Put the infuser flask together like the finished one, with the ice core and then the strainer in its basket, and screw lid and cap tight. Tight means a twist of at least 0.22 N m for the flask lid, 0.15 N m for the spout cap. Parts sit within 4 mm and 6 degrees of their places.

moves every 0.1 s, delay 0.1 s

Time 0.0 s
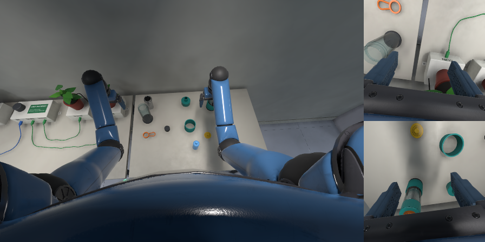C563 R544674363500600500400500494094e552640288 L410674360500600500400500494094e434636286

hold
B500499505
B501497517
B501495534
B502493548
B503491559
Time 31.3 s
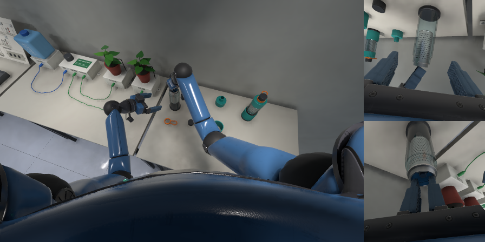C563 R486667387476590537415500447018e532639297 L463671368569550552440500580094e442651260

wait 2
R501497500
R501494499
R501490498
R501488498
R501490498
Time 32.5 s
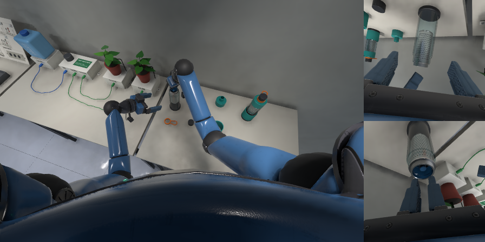C563 R487661386476590537415500447018e532639297 L463671368569550552440500580094e442651260

R510501491499502499500
R520502484498503498500
R528502477496505498500
R531502474496506498500
R532503473496506498500
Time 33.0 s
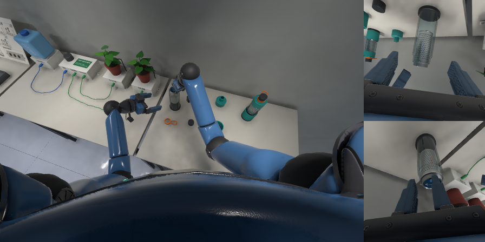C563 R499662377481592535412500453034e537644290 L463671367569550552440500580094e442651260

R533506472495506498500
R533508472495506498500
R532512474495506498500
R531515475495505498500
R531517475495505499500
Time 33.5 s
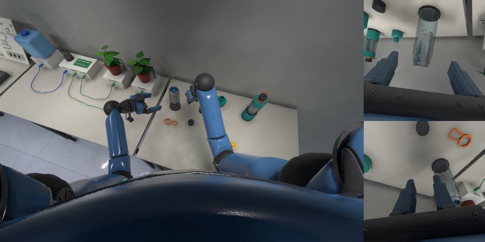C563 R516667362488595528407499463034e545649279 L463671368569550552440500580094e442651260

R531517475495505499500
R531517476495505498500
R531517476495506498500
R531517476495506499500
R531518476495505499500
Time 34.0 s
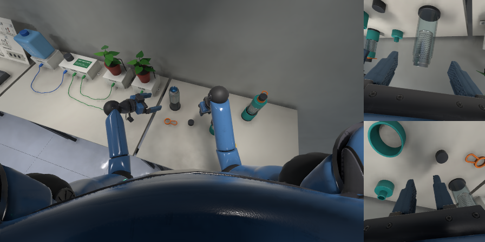C563 R533677349492598520404498473034e551652265 L463671368569550552440500580094e442651260

R530518476495505498500
R530517476495505498500
R530517476495506499500
R531518476496506499500
R531518476496505498500
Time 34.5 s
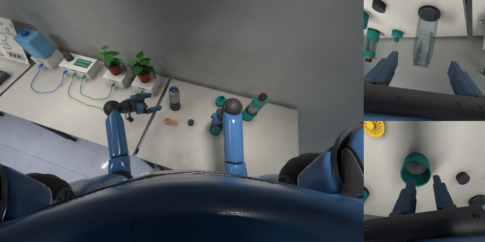C563 R550687336496599512401498483034e553653253 L463671368569550552440500580094e442651260

R531517476495505498500
R530517475495505498500
R529519475495505498500
R528521476495505499500
R527523479496504499500
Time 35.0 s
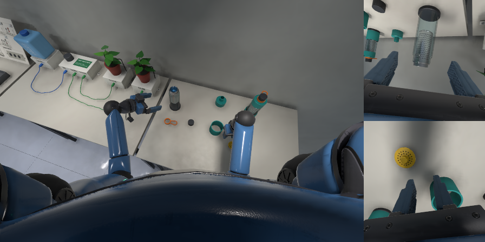C563 R567697323499600503400499492034e551652244 L463671368569550552440500580094e442651260

R522526483497503499500
R516528486498503499500
R509522493
R503515497
R500507499
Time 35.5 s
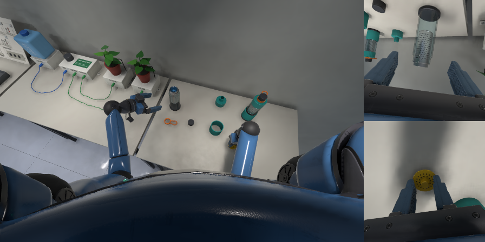C563 R574710317499600500400500496034e549652241 L463671368569550552440500580094e442651260

R500502500
R500500500499500500500
hold
hold
hold
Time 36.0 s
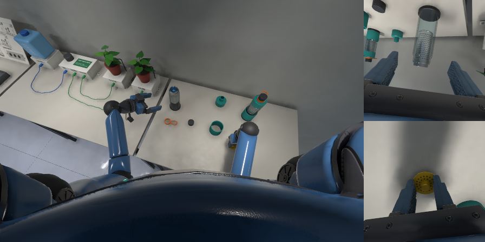C563 R574710317500600500400500496034e549652242 L463671368569550552440500580094e442651260

hold
hold
R500500501
hold
hold
hold
R500500500500500500466
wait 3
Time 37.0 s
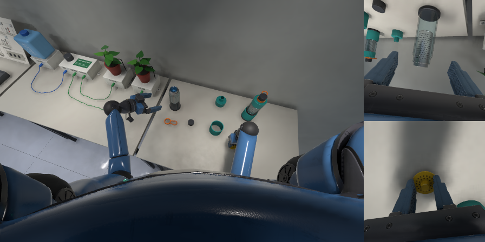C563 R574711317500600500400500496023e549652242 L463671368569550552440500580094e442651260

hold
hold
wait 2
R500494500
R499486501
R498476502
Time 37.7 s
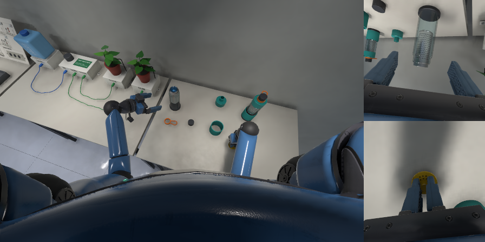C563 R574709317500600500400500496014e549652242 L463671368569550552440500580094e442651260

R496469504
R490470509501498500500
R482475515501496501500
R475480519502495501500
R472483523502495501500
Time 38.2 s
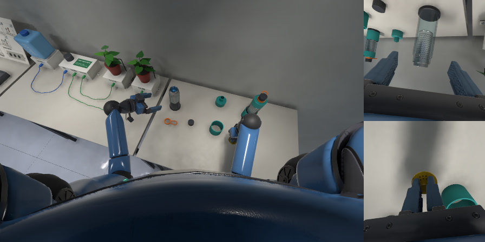C563 R568694323499600501400500493014e551652246 L463671368569550552440500580094e442651260

R470485524502495501500
R470485524502495501500
R470485524502495501500
R471485524502494501500
R471485524503494501500
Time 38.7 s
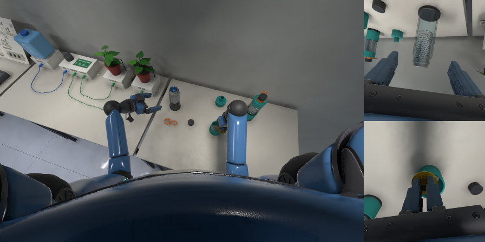C563 R552686335498600505402499483014e553653258 L463671368569550552440500580094e442651260

R470485523503495501500
R469485523502495501500
R469484525502494501500
R470484525502494501500
R471485524502495501500
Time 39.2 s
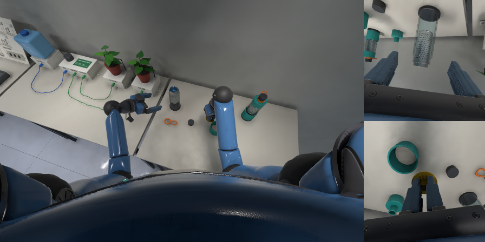C563 R535677349497600509404499472014e549651273 L463671368569550552440500580094e442651260

R471485524503495501500
R471485524503495501500
R470484523503494501500
R470484523502494501500
R470485523502495501500
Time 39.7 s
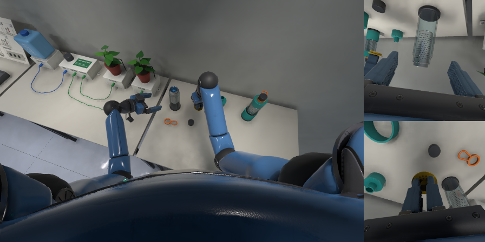C563 R518669361494599513407500462014e542646287 L463671368569550552440500580094e442651260

R470485523502495501500
R470488524500495500500
R470491524497495498500
R470494524494495497500
R470497524493495497500
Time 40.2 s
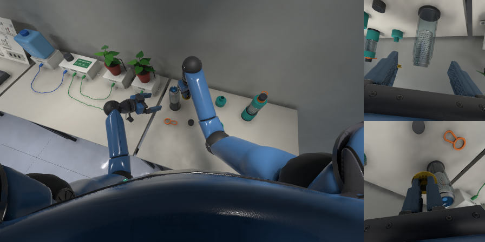C563 R502663374495599510411500454014e532635303 L463671368569550552440500580094e442651260

R471499523494495497500
R473499521495495497500
R480500516497497498500
R488501510499499499500
R495501504
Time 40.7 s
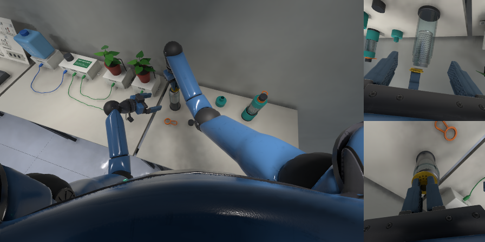C563 R488663385500600500415500447014e522621315 L463671367569550552440500580094e442651260

R499500500
hold
hold
R500501500
R500502500
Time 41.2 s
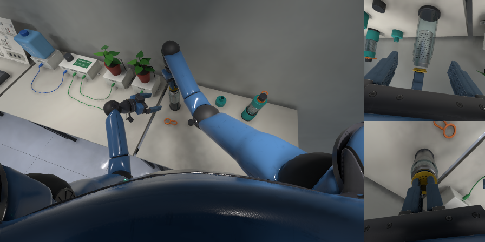C563 R487663386500600500415500447014e522621316 L463671368569550552440500580094e442651260

R500503500
R500504500
R500504500
R500504500
R500505500
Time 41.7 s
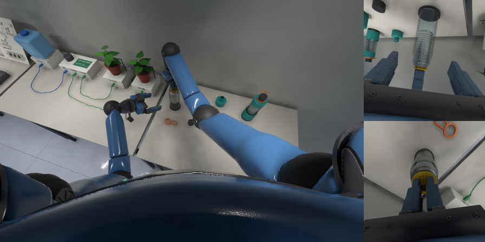C563 R487666386500600500415500447014e522621316 L463671368569550552440500580094e442651260

R500505499
R500503499
R500502500
hold
hold
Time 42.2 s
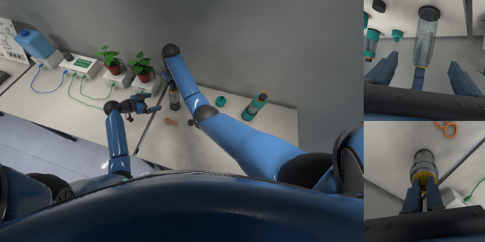C563 R487667386500600500415500447014e522621316 L463671368569550552440500580094e442651260

R500502500500500500518
hold
hold
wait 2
R500500499
hold
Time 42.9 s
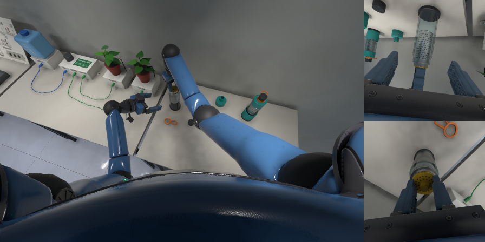C563 R487667386500600500415500447032e522621315 L463671368569550552440500580094e442651260

hold
hold
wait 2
R500498500
R501495500
R501489501
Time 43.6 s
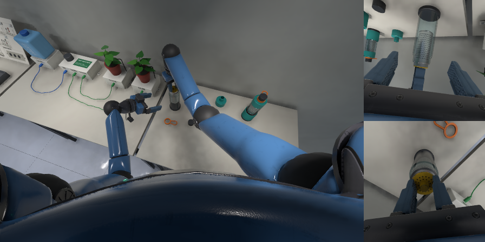C563 R487666386500600500415500447032e522621315 L463671368569550552440500580094e442651260

R501486501
R501488500
R501493500
R500496500
hold
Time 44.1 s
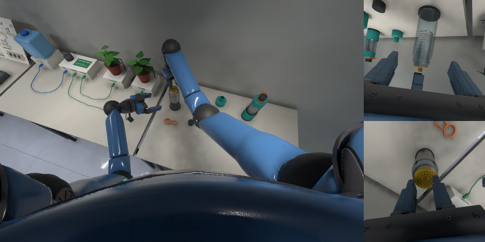C563 R488661386500600500415500447032e522620316 L463671368569550552440500580094e442651260

hold
hold
R505500500500498500540
R511499500500496500540
R520499501500494500540
R528499501500491500540
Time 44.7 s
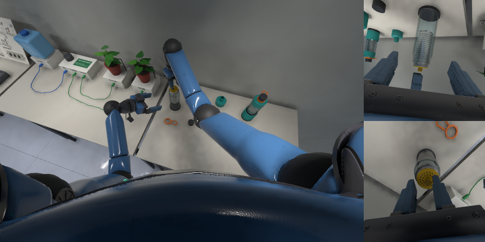C563 R491661386500600500417500444043e525622316 L463671368569550552440500580094e442651260

R532499501500489500536
R533499502500489500500 L501500499
R532500501499489500500 L505501497
R532501501500489500500 L511502493500501500500
R530505502500489500500 L521503488500503500500
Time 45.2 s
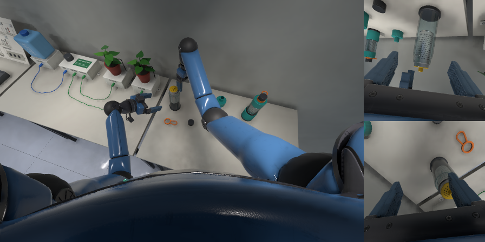C563 R508661387499600500431499428086e533626315 L464672367569550552440500580094e442652258

R528510502500488499500 L529505484500504500500
R526513502500488499500 L535506481500505500500
R525514502500488500500 L537507479500505500500
R524515502500487500500 L537507479500505500500
R524515502500487500500 L536507480500505499500
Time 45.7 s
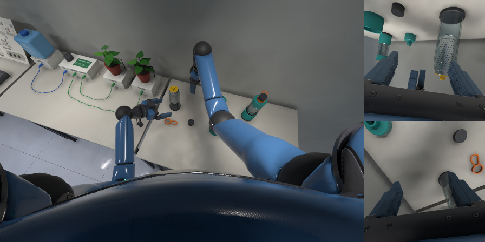C563 R523667389500600499449499414086e540629313 L482675357573550546447500584094e445653250

R524515502500488500500 L536508481500505499500
R524516502500488500500 L537508482500505500500
R524515502500487500500 L537509484500504500500
R525515503501487500500 L537511486500503500500
R525515503501487500500 L537513488500503500500
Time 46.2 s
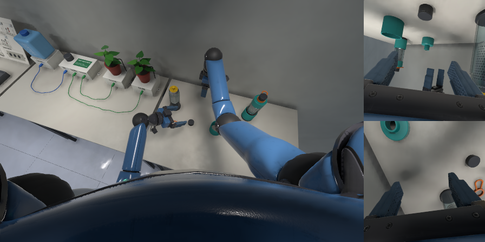C563 R536676390499600499472499404086e547631312 L502680348577550540454500589094e446653245

R525515502500488499500 L537513488500503500500
R525515502500488499500 L537513489500503500500
R524516502500487500500 L537514489500503499500
R524516502500487500500 L537514488500503499500
R524515502500488500500 L538513488500503500500
